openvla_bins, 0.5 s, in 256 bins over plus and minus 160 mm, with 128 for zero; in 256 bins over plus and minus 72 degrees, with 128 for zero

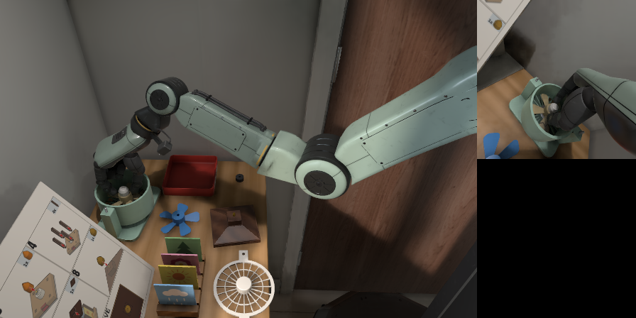R -272 68 830, -5 76 65, -99 7 -15, 15, tips 19 32 149, 20 81 151, 7 52 89, -13 48 80. Base. Camera 1426, 0 -76 -65

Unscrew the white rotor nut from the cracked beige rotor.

127 129 127 128 128 128 0 128 135 127 129 119 126 128 128 127 128 128 128 128 128 128
